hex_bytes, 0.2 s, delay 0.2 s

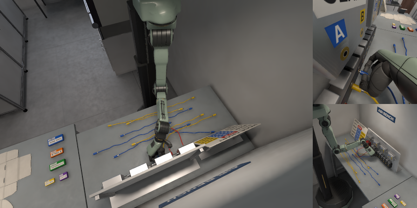R 5 1062 166, 34 88 -32, -90 21 -38, 0, tips 23 44 128, 27 68 131, 8 54 75, -14 52 67. Base. Camera 1968, -1 87 48, 100 1 0

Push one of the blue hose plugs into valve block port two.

800800800800800800FFF800800800800800800800800800800800800800800800
